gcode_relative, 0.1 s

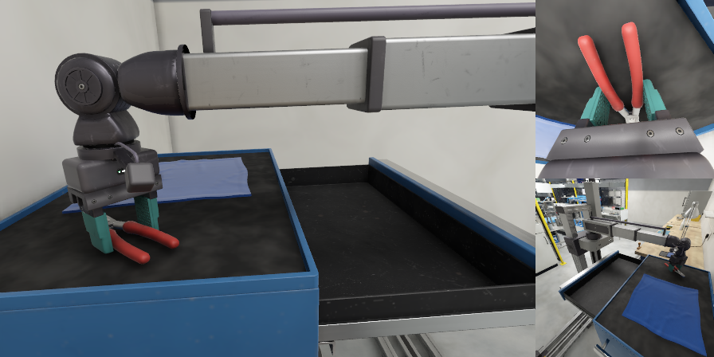R 822 1 979, 0 0 -100, 68 73 0, 52. Base. Camera 651 382 1156, -5 -96 -29, -100 6 -4

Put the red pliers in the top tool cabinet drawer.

G91 G1 X0.1 Y0.0 Z10.1 A0.0 B0.0 C0.0 S42.1
